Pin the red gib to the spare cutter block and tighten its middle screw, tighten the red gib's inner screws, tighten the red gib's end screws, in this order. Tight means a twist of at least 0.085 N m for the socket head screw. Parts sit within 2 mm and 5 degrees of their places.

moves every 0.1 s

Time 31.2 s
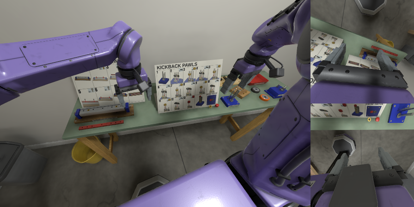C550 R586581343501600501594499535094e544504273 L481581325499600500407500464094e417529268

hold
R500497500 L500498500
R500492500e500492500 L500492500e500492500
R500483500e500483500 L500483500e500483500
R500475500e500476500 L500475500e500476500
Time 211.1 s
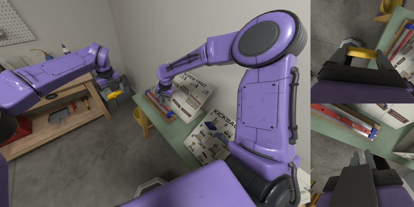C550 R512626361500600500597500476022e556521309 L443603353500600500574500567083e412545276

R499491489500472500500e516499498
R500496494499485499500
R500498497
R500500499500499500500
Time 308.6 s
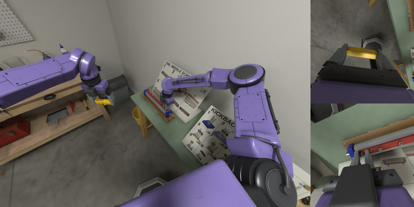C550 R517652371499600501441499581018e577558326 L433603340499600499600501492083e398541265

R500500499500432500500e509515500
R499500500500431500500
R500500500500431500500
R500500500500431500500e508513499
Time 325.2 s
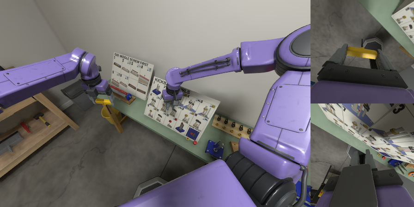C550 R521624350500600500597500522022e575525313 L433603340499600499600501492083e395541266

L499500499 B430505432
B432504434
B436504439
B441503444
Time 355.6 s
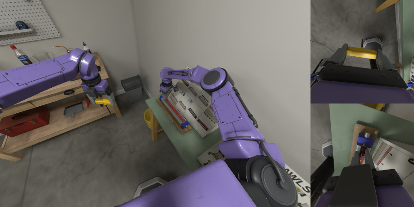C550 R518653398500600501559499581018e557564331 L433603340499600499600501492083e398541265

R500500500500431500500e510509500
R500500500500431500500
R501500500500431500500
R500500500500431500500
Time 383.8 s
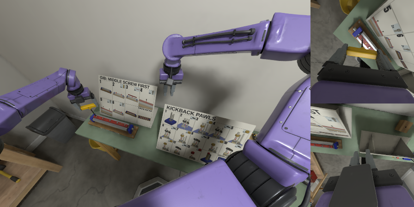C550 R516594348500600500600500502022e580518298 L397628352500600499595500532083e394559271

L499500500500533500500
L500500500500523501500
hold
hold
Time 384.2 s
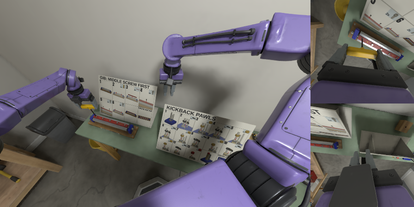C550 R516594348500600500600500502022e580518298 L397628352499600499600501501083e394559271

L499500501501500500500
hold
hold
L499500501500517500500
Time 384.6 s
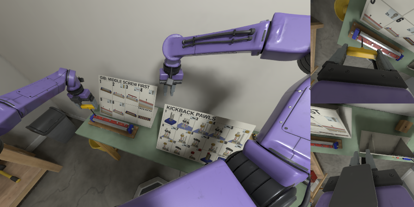C550 R516594348500600500600500502022e580518298 L397628352500600499600500501083e394559271

L499500501500534500500
L499500501500545501500
L499500501501546501500
L499500501501543500500
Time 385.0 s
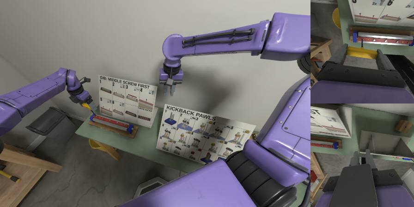C550 R516594348500600500600500502022e580518298 L396628353499600499588500453083e395559271

L499500501500539500500
L499500501500537500500
L499500501500536500500
L499500501501536500500
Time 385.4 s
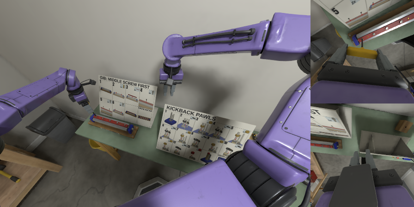C550 R516594348500600500600500502022e580518298 L396628354499600498561499421083e395559271

L499500501501535500500
L499500501501524500500
L499500501501512500500
hold
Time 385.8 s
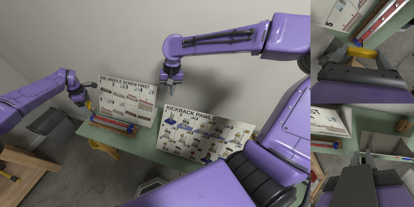C550 R516594348500600500600500502022e580518298 L396628354499600499529499404083e395559271

hold
L499500501501498500500
L499498501501495500500
L499491501501494500500
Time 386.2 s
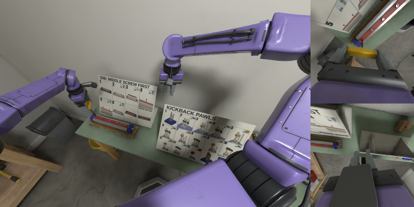C550 R516594348500600500600500502022e580518298 L396628354499600499530499405083e395559271

L501482502501494500500
L507469500501489501500
L515465496501480501500
L523475491500468500500
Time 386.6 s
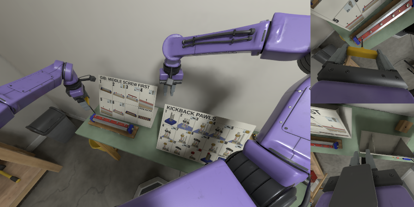C550 R516594348500600500600500502022e580518298 L399618353498600500548501412083e395555270

L529488489500458500500
L533498488500453499500
L534500488500451499500
L534500488500450499500
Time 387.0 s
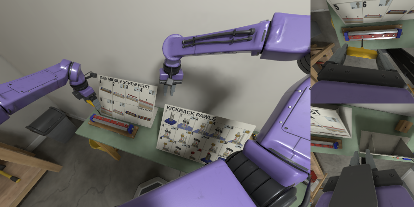C550 R516594348501600500600499502022e580518298 L411617348499600500590501455083e394551267

L535499489500450500500
L535498490500450500500
L535499490500450500500
L534500489501450500500
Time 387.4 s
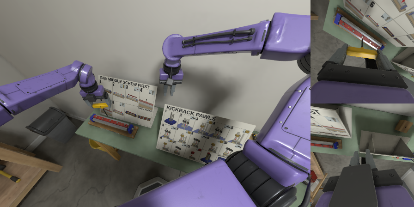C550 R516594348500600500600500502022e580518298 L425616344499600499598501519083e395550268

L534501488501450500500e505495502
L535500488501450500500e507494503
L535499488500450499500
L535499488500451499500
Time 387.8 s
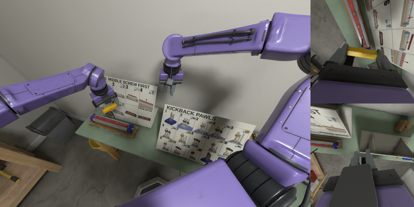C550 R516594348500600500600500502022e580518298 L438616339499600500567500574083e397548269

L533500489500452500500
L530500491500457500500
L524501493500464500500
L515505495500476499500
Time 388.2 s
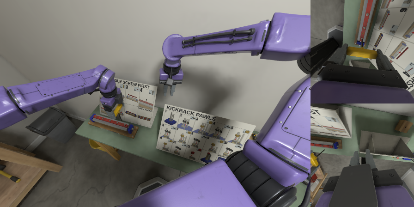C550 R516594348500600500600500502022e580518298 L449617336499600500521500598083e400547271

L508510496500487499500
L502509498
L500505499
hold
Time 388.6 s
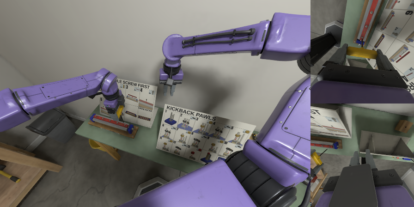C550 R516594348500600500600500502022e580518298 L451619335500600500514500599083e400549271

hold
hold
hold
hold
hold
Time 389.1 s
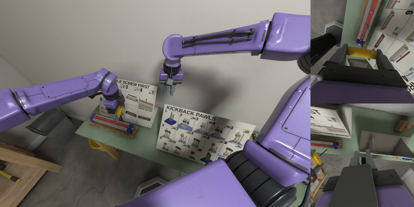C550 R516594348500600500600500502022e580518298 L451619335500600500514500599083e400549271

L500505500500513500500
L500510500500524500500
L501515500500526500500
L501514500500518500500
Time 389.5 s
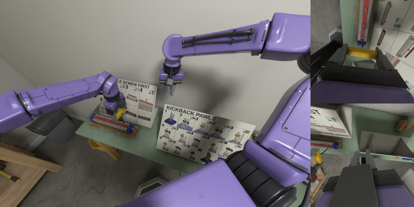C550 R516594348500600500600500502022e580518298 L451623335500600500538500592083e400550272

L500512500500509500500
L499509500
L499507500
L500505500
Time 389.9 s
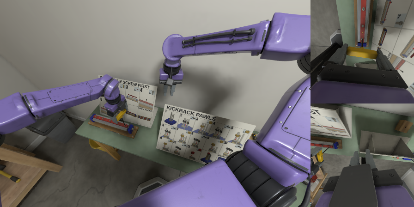C550 R516594348500600500600500502022e580518298 L451627335500600500543500590083e400552273

L500504500
L500504500
L500504500
L499504500
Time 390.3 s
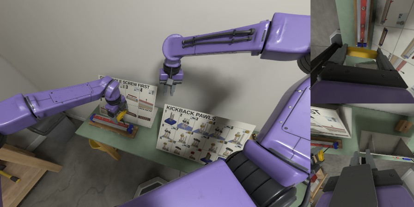C550 R516594348500600500600500502022e580518298 L451628335500600500543500590083e400553273

L499502500500501501500
hold
hold
hold
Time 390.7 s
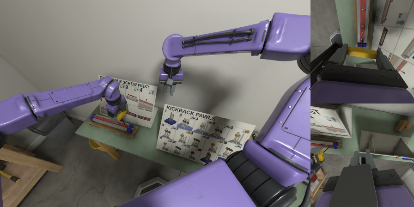C550 R516594348500600500600500502022e579518298 L450628335500600500544500590083e400553273

L499502500500519500500
L499502500500538500500
L498502500500550500500
L498502500500551501500
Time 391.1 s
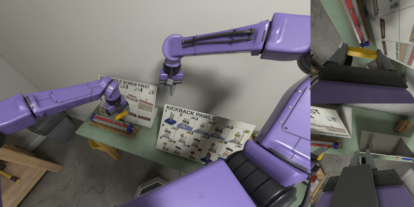C550 R516594348500600500600500502022e580518298 L450628336501600500579500561083e400553273

L499501500500547501500
L499501500500542501500
L498501500500538501500
L498501500500536500500
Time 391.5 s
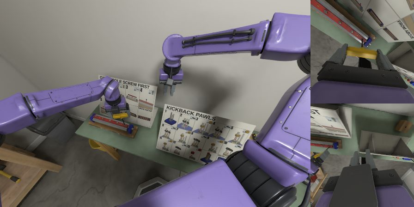C550 R516594348500600500600500502022e579518298 L449628336500600499599500511083e400552273

L498501500500536500500
L498501501500534501500
L499501501500523501500
hold
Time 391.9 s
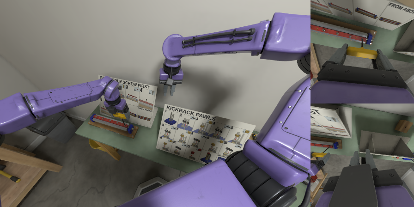C550 R516594348500600500600500502022e579518298 L449628336500600499597500475083e400552273

hold
hold
L498501501500509501500
L498501501500520501500
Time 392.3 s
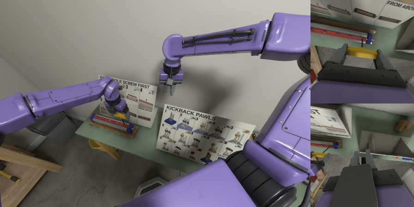C550 R516594348500600500600500502022e580518298 L449628336500600499595500467083e400552273

L498501501500529501500
L498501500501533501500
L498501500501535501500
L498501501500535501500
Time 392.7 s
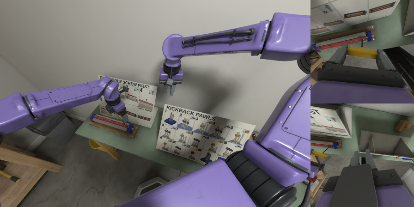C550 R516594348500600500600500502022e579518298 L448628337500600499573500431083e400551273

L498501501500535501500
L498501501500534501500
L498501500500524501500
hold
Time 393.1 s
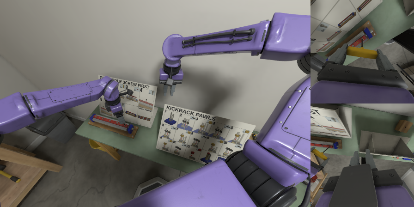C550 R516594348500600500600500502022e579518298 L448628337499600499543499410083e400551273

hold
hold
L498500500500517501500
L498500501500534501500
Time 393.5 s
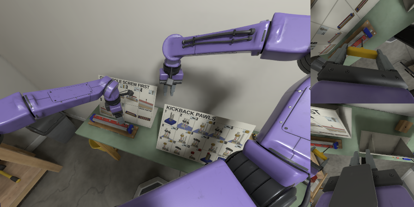C550 R516594348500600500600500502022e579518298 L449628337499600499538499407083e400551273

L499501501500546501500
L499501501500547501500
L499501501500544501500
L498501501500541500500
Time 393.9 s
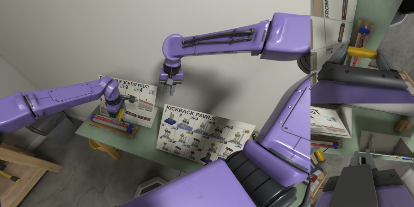C550 R516594348500600500600500502022e579518298 L449628338499600499483499402083e401551273

L499501501500539500500
L499501501500539500500
L499501501500539501500
L499501501500537500500
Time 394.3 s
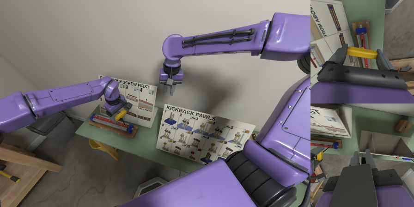C550 R516594348500600500600500502022e579518298 L450628338499600500440499420083e401551273

L499501501500526500500
L499501501500515500500
hold
hold
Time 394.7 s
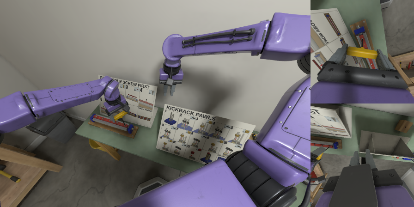C550 R516594348500600500600500502022e579518298 L450628338499600500425499433083e401551273

hold
L499501501500500501500
L498500501500496500500
L498491501500496500500
L497480499500495500500
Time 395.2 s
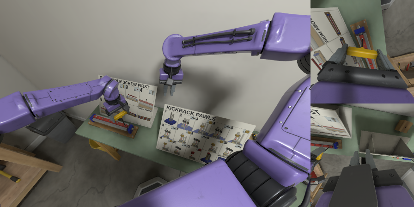C550 R516594348500600500600500502022e579518298 L450628338499600500427499431083e401551273

L491465493501490501500
L485449486501482502500
L479451475501474501500
L474458472500468500500
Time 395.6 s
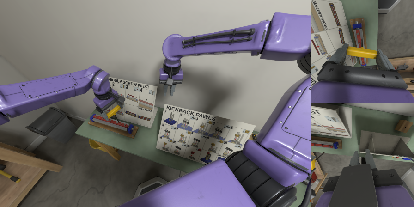C550 R516594349500600500600500502022e579518299 L443612333498600501446500416083e397543267

L470462472499465500500
L470463472499464500500
L471462471499464500500
L471461469500464500500
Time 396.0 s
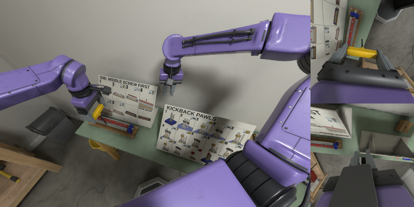C550 R516594348500600500600500502022e580518298 L432598322499600500489500401083e389537251

L471461468500464500500
L470462469500464500500
L469463470499464500500
L468463471499464500500
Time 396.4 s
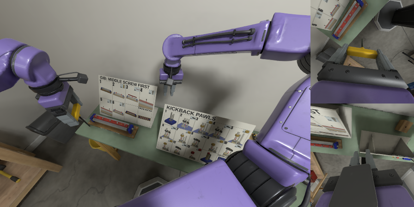C550 R516594348500600500600500502022e580518298 L420584311499600500534501406083e383534237

L470464471499465500500
L474467473499467501500
L480473478499474501500
L486481485499481501500
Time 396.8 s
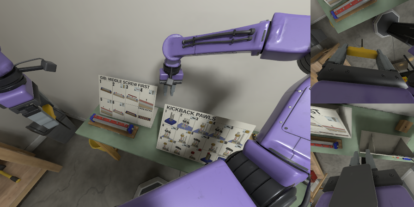C550 R516594348500600500600500502022e580518299 L411573301499600500567500425083e380533225

L492490492500489500500
L497496498
L500499500
hold
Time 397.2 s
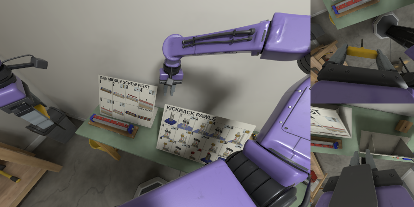C550 R516594348500600500600500502022e580518298 L410571299499600500572500430083e380533223

hold
hold
hold
B500500498
B500500492
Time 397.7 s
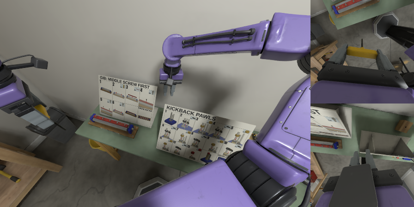C550 R516594348500600500600500502022e580518298 L410571299499600500572500430083e380533223

B500500484
B500500475
R502500500 B500500466
B500500458
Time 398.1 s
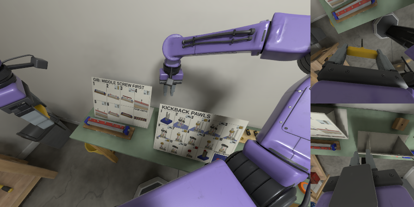C550 R516594348501600500600499502022e581518297 L410571299499600500572500430083e380533225

L502500501 B500500451
B500500445
R501500500 B500500439
B500500433
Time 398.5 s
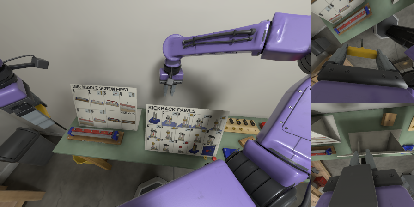C550 R516594348501600500600499502022e580518298 L410571300499600500572500430083e380533223

B500500428
L501499500 B500500424
B500500420
L501499500500501500500 B500500417
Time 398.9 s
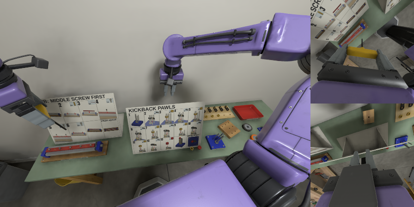C550 R516594348500600500600500502022e580518298 L410571300499600500572500430083e380533223

R501499499 B500500416
B500500416
B500500416
B500500416
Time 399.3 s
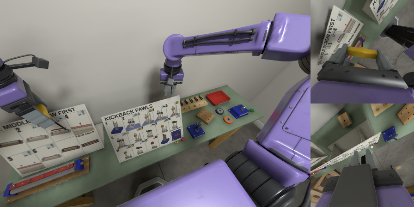C550 R516594348500600500600500502022e583518295 L410571300499600499571500429083e381533227

R500500500 B500500418
B500500421
B500500425
B500500429
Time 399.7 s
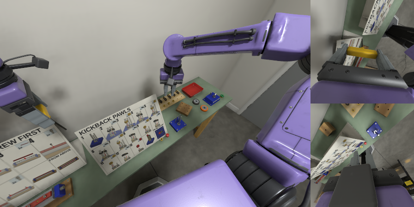C550 R516594348500600500600500502022e580518298 L410571300499600499571500429083e380533223

B500500435
L499500499 B500500441
B500500447
R499500499 B500500454
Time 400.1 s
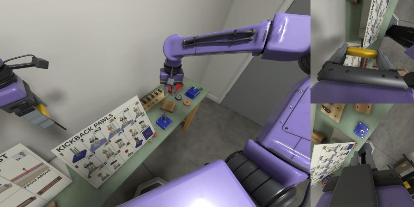C550 R516594348500600500600500502022e580518298 L410571300499600499571500430083e380533223

B500500462
B500500470
R499499500 B500500478
L499500499500499500500 B500500487
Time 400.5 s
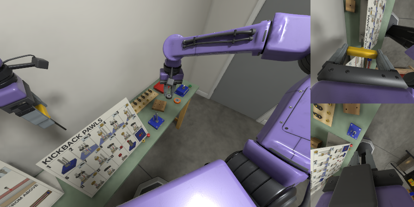C550 R516594348500600500600500502022e580518297 L410571300499600499571500429083e380533224

R498500500 L499500498
hold
L499499499
hold
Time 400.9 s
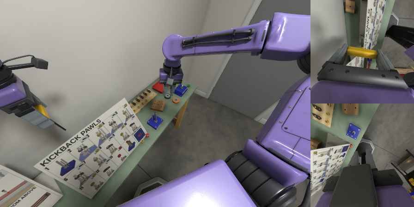C550 R516594348500600500600500502022e580518298 L410571299499600499572500430083e380533223

hold
hold
L502499510
L503499523
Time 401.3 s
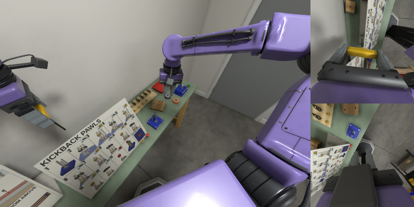C550 R516594348500600500600500502022e579518298 L410571300499600499572500430083e380533223

L505500542
L508501557
L510503566
L511506568
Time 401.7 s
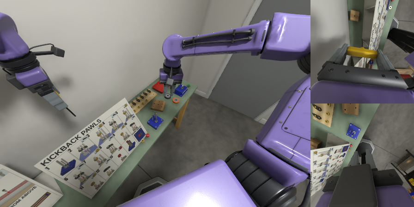C550 R516594348501600500600499502022e580518298 L412571319499600498572499430083e388529240

L510517562
L508529553
L504543537
L500550523
